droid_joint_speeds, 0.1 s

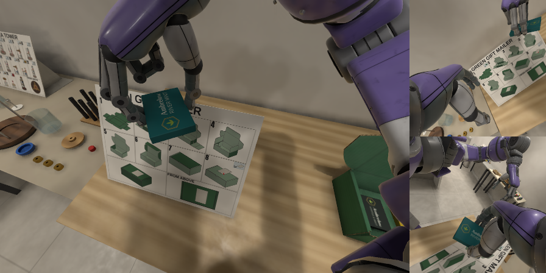R joints 117 39 -50 125 112 -85 2, 332 -27 1131, 0 0 -100, 0 100 0, 50, tips 15 13 124, 24 78 125, 6 78 125, -10 42 56. L joints 112 81 -42 128 108 -86 12, 375 242 1133, 0 0 -100, -77 64 0, 69, tips 15 -5 125, 24 -89 125, 6 -89 125, -10 -40 66. Torso joints 391. Base. Head -20 52. Camera 170 -25 1263, 58 -21 -79, -34 -94 0

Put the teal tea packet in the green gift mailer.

[-0.01, 0.01, 0.00, -0.01, 0.00, 0.00, -0.02, 0.63, 0.000, 0.000, 0.000, 0.000, 0.000, 0.000, 0.000, 0.000, 0.000, 0.000, 0.000, 0.000, 0.00, -0.03, 0.00, -0.01, -0.02, -0.01, 0.02, 0.28, 0.000, 0.000, 0.000, 0.000, 0.000, 0.000, 0.000, 0.000, 0.000, 0.000, 0.000, 0.000, 0.000, -0.011, -0.020, -0.22, 0.00, 0.00]
